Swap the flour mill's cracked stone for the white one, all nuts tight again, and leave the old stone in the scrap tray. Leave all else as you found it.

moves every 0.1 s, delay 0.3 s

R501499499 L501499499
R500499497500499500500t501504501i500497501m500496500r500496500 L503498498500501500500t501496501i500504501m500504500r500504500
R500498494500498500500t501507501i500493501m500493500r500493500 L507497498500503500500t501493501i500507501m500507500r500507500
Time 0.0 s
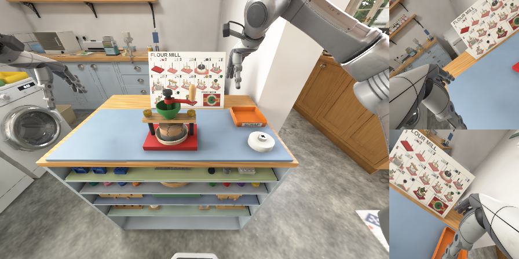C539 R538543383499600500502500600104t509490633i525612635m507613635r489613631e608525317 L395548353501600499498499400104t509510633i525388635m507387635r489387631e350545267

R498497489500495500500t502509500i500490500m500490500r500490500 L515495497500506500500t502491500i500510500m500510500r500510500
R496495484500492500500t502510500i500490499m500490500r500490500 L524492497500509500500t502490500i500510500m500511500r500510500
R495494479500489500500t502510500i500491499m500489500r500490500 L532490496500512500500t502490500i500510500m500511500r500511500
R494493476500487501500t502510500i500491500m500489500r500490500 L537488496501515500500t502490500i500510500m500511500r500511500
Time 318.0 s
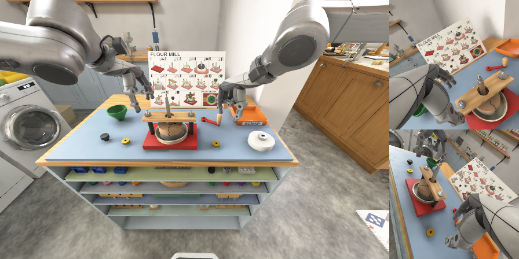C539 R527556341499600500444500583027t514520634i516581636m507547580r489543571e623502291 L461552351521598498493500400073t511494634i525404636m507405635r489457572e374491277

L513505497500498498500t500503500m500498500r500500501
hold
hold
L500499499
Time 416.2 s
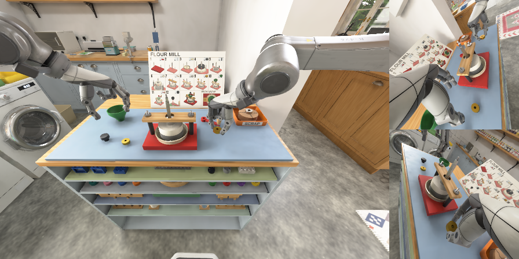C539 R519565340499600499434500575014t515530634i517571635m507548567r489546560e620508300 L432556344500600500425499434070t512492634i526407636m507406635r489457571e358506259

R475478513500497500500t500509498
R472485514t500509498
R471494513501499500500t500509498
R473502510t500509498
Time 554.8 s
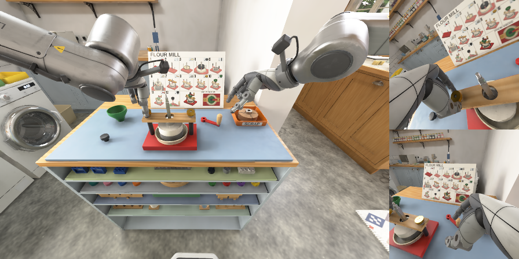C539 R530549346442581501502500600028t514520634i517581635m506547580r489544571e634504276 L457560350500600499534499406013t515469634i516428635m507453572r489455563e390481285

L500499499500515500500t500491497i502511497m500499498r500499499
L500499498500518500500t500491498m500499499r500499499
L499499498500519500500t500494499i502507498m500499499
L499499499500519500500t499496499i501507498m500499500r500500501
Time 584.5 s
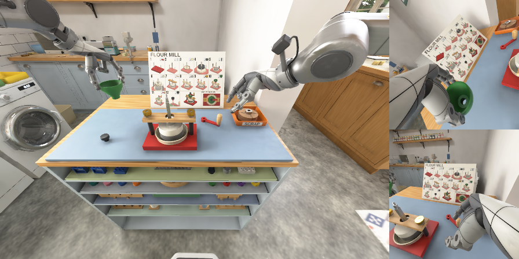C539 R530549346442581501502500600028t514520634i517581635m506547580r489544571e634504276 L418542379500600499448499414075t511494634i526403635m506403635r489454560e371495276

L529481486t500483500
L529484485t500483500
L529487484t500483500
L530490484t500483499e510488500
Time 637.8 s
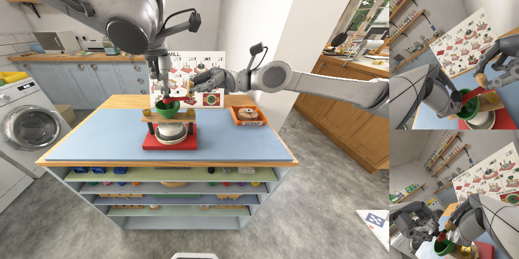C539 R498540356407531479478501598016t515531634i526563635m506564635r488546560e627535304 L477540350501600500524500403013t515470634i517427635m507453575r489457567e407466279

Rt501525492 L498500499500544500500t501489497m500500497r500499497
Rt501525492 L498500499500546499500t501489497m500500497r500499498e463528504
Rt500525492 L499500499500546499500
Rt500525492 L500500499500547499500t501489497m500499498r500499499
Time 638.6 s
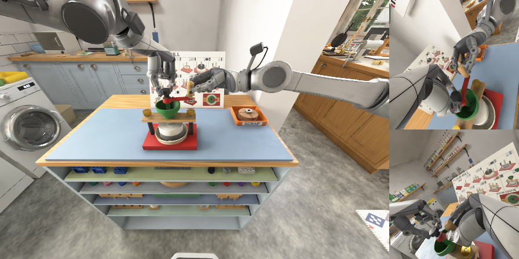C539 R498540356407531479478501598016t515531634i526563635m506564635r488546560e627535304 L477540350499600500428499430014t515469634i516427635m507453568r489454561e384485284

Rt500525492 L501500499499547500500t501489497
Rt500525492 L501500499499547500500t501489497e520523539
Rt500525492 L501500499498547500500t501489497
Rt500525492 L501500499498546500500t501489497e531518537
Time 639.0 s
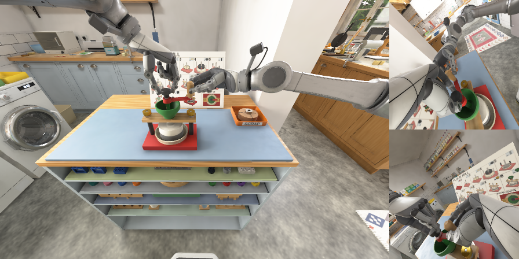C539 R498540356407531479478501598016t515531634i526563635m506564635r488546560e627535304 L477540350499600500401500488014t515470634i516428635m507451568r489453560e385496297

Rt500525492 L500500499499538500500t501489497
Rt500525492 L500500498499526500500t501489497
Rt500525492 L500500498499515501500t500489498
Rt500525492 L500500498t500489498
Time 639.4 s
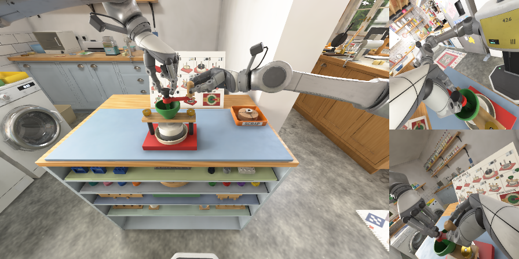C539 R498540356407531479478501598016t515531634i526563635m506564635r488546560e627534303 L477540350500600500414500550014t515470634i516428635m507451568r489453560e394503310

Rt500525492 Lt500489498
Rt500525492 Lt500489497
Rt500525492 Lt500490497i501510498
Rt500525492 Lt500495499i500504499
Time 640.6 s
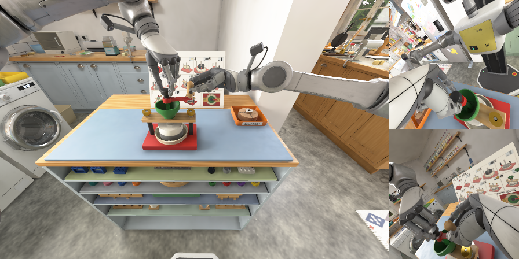C539 R498540356407531479478501598017t515531634i526563635m506564635r488546560e627535303 L477540350499600499424500565019t515473635i516425635m507451568r489453560e398504313

Rt499525492 Lt500501500m500500507r500501506
Rt499525492 L499499499500496500500m500500506r500501505
Rt499525492 L499499499500489500500m500501505r500502504
Rt499525492 L499499498500477500500m500500502r500501503e484492484
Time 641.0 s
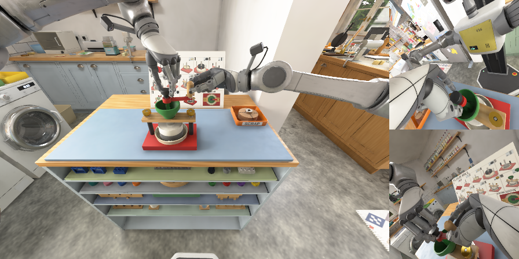C539 R498540356407531479478501598017t515531634i526563635m506564635r488546560e627534303 L477540350499600499424500565025t514477634i516421635m507452574r489455567e398504313

Rt499525492 L499499498501464500500m500500502
Rt499525492 L499498498501456499500
Rt499525492 L499499498501454499500e476483465
Rt499525492 L499499499501453499500
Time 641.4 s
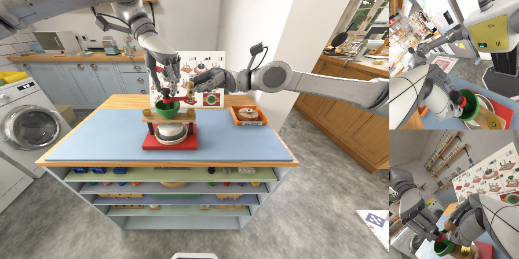C539 R498540355407531479478501598017t515531634i526563635m506564635r488546560e627535303 L477540350498600499408499539024t514477634i516421635m507453579r489456571e391501306

Rt499525492 L500498499501453499500
Rt499525492 L500498498501454499500e495473467
Rt499525492 L500499498501454500500
Rt499525492 L500498498501454500500
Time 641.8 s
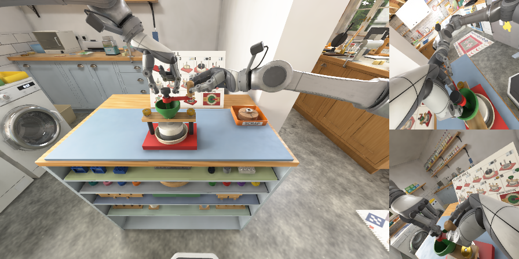C539 R498540356407531479478501598017t515531634i526563635m506564635r488546560e627534303 L477540350499600498403499474024t514477634i516421635m507453580r489456571e384493292

Rt499525492 L501498498502454500500
Rt498525492 L501499499502453500500e524471486
Rt498525492 L501499499502453500500
Rt498525492 L500499499501454501500
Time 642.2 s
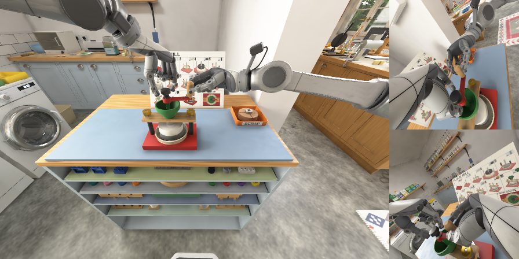C539 R498540356407531479478501598017t515531634i526563635m506564635r488546560e627535304 L477540350500600498439499421024t514477634i516421635m507453580r489456571e386481282

Rt498525492 L500499499501454501500e545471499
Rt498525492 L500499500501462501500
Rt498525492 L501498499501474501500
Rt498525492 L500499499501486501500
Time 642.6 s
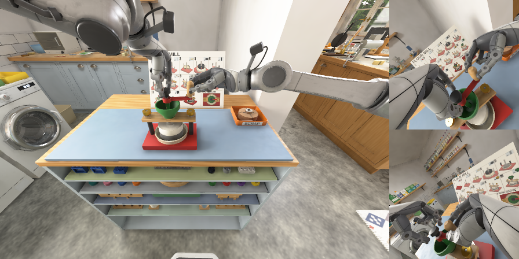C539 R498540356407531479478501598017t515531634i526563635m506564635r488546560e627535304 L477540350502600499500499400024t514477634i516421635m507453580r489456571e400470279

Rt498525492
Rt498525492 L498499499500499501500
Rt498525492
Rt498525492
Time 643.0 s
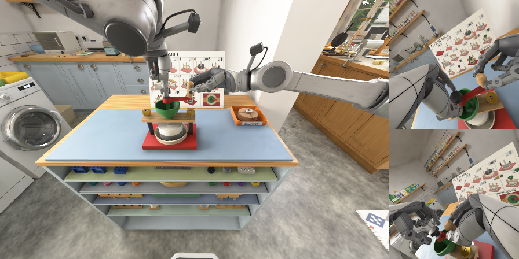C539 R498540356407531479478501598017t515531634i526563635m506564635r488546560e627535304 L477540350501600500525500403024t514477634i516421635m507453580r489456571e408466279

Rt498525492 Lt500499500i500499500
Rt498525492 Lt501496500i500503500
Rt498525492 Lt501495500i500504500
Rt498525492 Lt501495500
Rt498525492 Lt501496500i500504500
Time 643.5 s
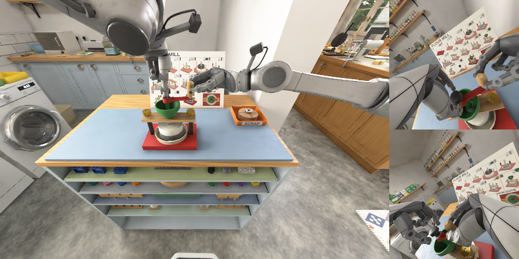C539 R498540356407531479478501598017t515531634i526563635m506564635r488546560e627535304 L477540350500600500525500403023t514476634i516421635m507453580r489456571e409465279

Rt498525491 Lt501496500i500504500
Rt498525491 Lt500501500i500504500
Rt498525492 Lt500500499i500499500
Rt497525492 Lt500495499i500503499m500500499r500500499
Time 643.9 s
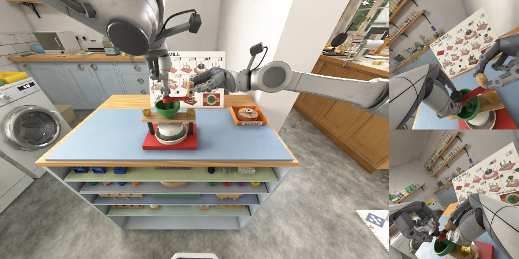C539 R498540356407531479478501598017t515531634i526563635m506564635r488546560e627535304 L477540350500600500525500403016t515471634i517426635m507453580r489456571e409465279

Rt497525492 Lt501490498i501507498m500500497r500500497
Rt497525492 Lt501488498i501511498
Rt497525492 Lt501489498m500500497r500500497
Rt497525492 Lt500490498m500500497r500500497
Rt497525492 Lt500490497m500500497r500500497
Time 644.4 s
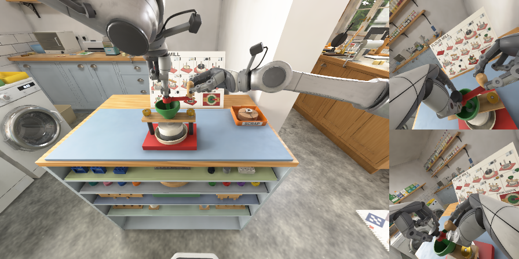C539 R498540356407531479478501598017t515531634i526563635m506564635r488546560e627535304 L477540350500600500525500403014t515470634i517427635m507453578r489456569e409465279

Rt497525491 Lt500489497m500500497r500500497
Rt497525491 Lt500489497m500500497r500499497
Rt497525492 L500500499500504500500t500490497m500500497r500499497
Rt497525492 L499500499500511500500t500490497m500500497r500499497
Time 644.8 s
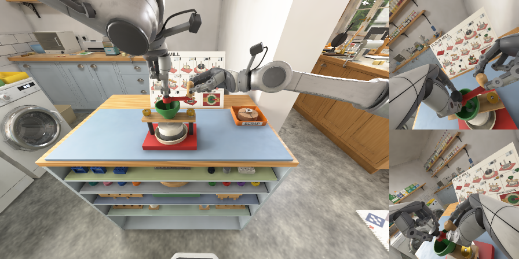C539 R498540356407531479478501598017t515531634i526563635m506564635r488546560e627535304 L477540350500600500525500403014t515470634i516427635m507453574r489456566e409465279

Rt497525492 L499500499500523500500t500490497m500500497
Rt497525492 L499500499500536499500t500490498m500500497r500499498e463521502
Rt497525492 L499500498500544499500t500490498m500499498
Rt497525492 L498500498500546499500t500489498r500499499
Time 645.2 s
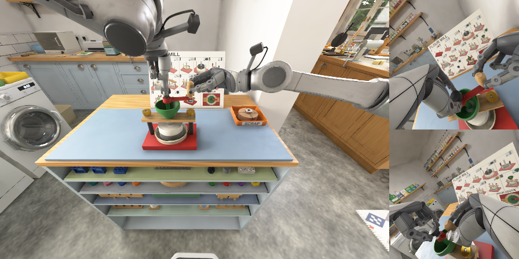C539 R498540356407531479478500598017t515531634i526563635m506564635r488546560e627535304 L477540350500600500514500401014t515470634i516427635m507452571r489455562e403468279

Rt497525492m500492497 L499500499500546499500t500489497m500499499
Rt497525491 L499500500499547499500t500489497
Rt497525491 L500500500499547499500t500490497e484527518
Rt497525491 L500500499499547499500t500490497
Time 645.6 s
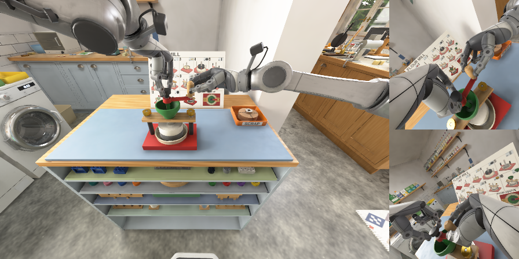C539 R498540356407531479478501598017t515531634i526563635m506564635r488546560e627535304 L477540350500600500455500411014t515470634i516427635m507452568r489454560e388479281

Rt497525492 L500499499500546499500t500490498
Rt497525492 L500500499499546499500t500489498e504528535
Rt496525492 L500500499499547500500t500489498
Rt496525492 L501500498499547500500t500489497
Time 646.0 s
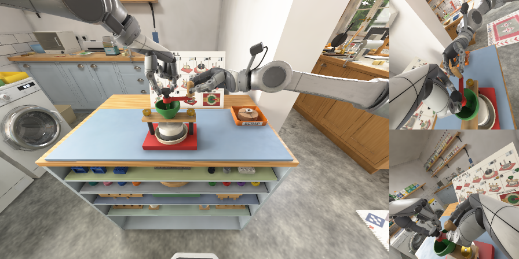C539 R498540356407531479478501598016t515531634i526563635m506564635r488546560e627534304 L477540350499600500410499457014t515470634i516427635m507451567r489454560e383490289

Rt496525492 L501500498499547500500t500490497e525521540
Rt496525491 L501500498498547500500t500490497
Rt496525491 L501500498498538500500t500490497
Rt496525491 L501500499499526500500t500489497e523509521
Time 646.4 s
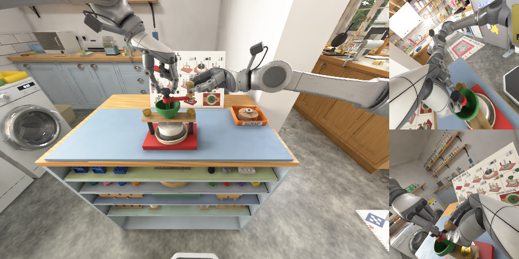C539 R498540356407531479478501598017t515531634i526563635m506564635r488546560e627534303 L477540350500600501402499521014t515469634i516427635m507451567r489454560e389499303

Rt496525492 L500500498500514501500t500489498
Rt496525492 Lt500490498
Rt496525492 Lt500489498
Rt496525492 L500500499499500500500t500489497
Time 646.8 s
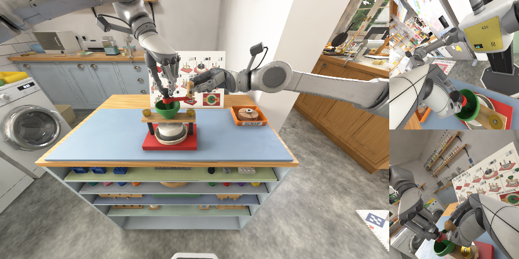C539 R498540356407531479478501598016t515531634i526563635m506564635r488546560e627534303 L477540350500600500422500563014t515470634i516427635m507451567r489454560e397503311

Rt496525491 L500500499t500489497
Rt496525491 Lt499490498i501509498
Rt496525491 Lt500496499i501504499
Rt496525492 Lt500501500i500499500
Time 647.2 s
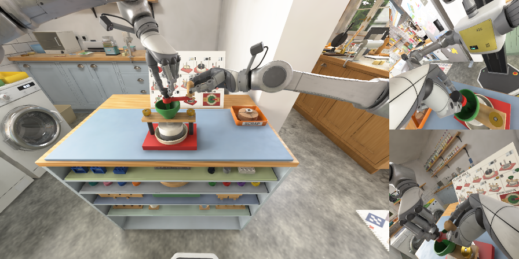C539 R498540356407531479478501598017t515531634i526563635m506564635r488546560e627535303 L477540350500600499424500565014t515470634i516427635m507451567r489454560e398503312

Rt496525492
Rt496525492 Li500499500
Rt496525492 Lt500501500i500499500
Rt496525492 Lt500502500i500498500
Rt496525492 Lt499506500i500495500m500501502r500501502
Rt496525492 Lt499506500i500496500m500501506r500501505
Rt496525492 Lt499504500i500498500m500501506r500501506
Rt496525491m500491496 Lt500501500m500500507r500501506
Rt496525491 L499499499500496500500m500500506r500501505
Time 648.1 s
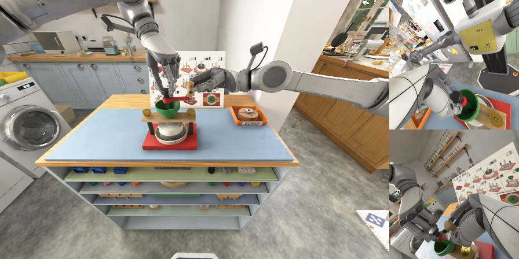C539 R498540356407531479478501598017t515531634i526563635m506564635r488546560e627534303 L477540349500600499424500565022t514475634i516422635m507452569r489454561e398503312

Rt496525491 L499499499500490500500m500500505r500501504
Rt496525492 L499499499500477500500m499500503r500501503
Rt496525492m499492496 L499499498501464500500e477488475
Rt496525492 L499498498501456500500m500500501
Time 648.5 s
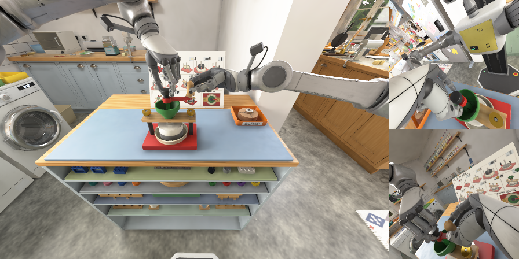C539 R498540356407531479478501598016t515531634i526563635m507564635r488546560e627534303 L477540350499600499422500562025t514478634i516421635m507453577r489456569e396503311

Rt496525492 L499498498501454499500e477480465
Rt496525492 L500499499501453499500
Rt496525492 L500499499501453499500
Rt496525492 L500498498501454499500e496474467
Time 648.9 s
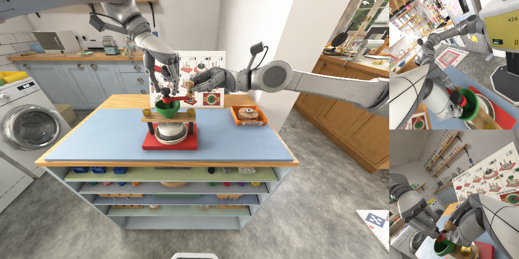C539 R498540356407531479478500598017t515531634i526563635m507564635r488546560e627534303 L477540350499600499401499516025t514477634i516421635m507453580r489457571e387496299

Rt496525492 L500498498501454500500
Rt496525492 L501498497501454500500
Rt496525492m500492497 L501499498502454500500e518469479
Rt496525492 L501499498502454500500
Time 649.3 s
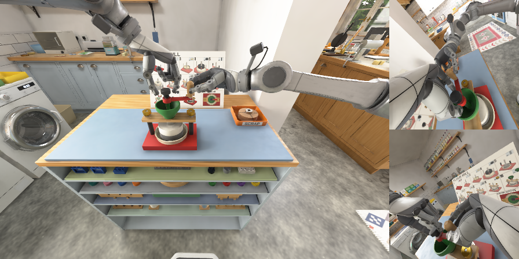C539 R498540356407531479478501598017t515530634i526563635m507564635r488546560e627535303 L477540350500600498412499452024t514477634i516421635m507453580r489457571e384486285

Rt496525492 L500499498501453500500
Rt496525492 L500499499501453501500e540471495
Rt496525492 L500498500501454501500e542476502
Rt496525492 L500498499502462501500e535485508
